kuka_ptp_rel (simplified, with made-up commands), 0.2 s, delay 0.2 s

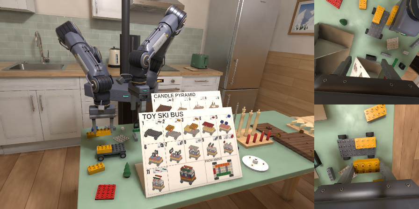R joints -16 70 16 76 -44 53 31, 507 45 871, -1 0 -100, 41 -91 0, 62. L joints 8 38 16 97 -37 54 -22, 493 201 983, 1 0 -100, -78 -63 0, 77. Torso joints 595. Base. Camera 1252 353 1298, -94 -8 -34, -11 99 6

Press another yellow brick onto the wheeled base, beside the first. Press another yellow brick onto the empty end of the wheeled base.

R: PTP_REL {A1 0.15, A2 0.98, A3 -0.11, A4 -0.90, A5 0.16, A6 0.20, A7 -0.41}
R: GRIP(52.5)
L: PTP_REL {A1 -0.03, A2 0.02, A3 0.01, A4 -0.09, A5 0.03, A6 0.07, A7 -0.01}
